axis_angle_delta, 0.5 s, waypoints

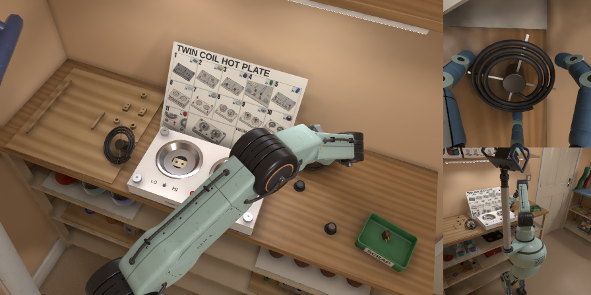R 630 -278 45, 50 28 -82, 78 -55 29, 121, tips 0 -71 148, 56 32 147, -60 35 147. Base. Camera -177 -218 1030, 57 17 -80, 35 -94 5

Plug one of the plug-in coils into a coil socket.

position: -0.1 -0.1 3.6; rotation: -0.16 0.97 0.20 0.4; gripper: 10.6; thumb: 0.0 2.3 0.2; index: -3.0 -1.7 -0.1; middle: 3.1 -2.0 0.0
base: 0.0 0.0 0.0
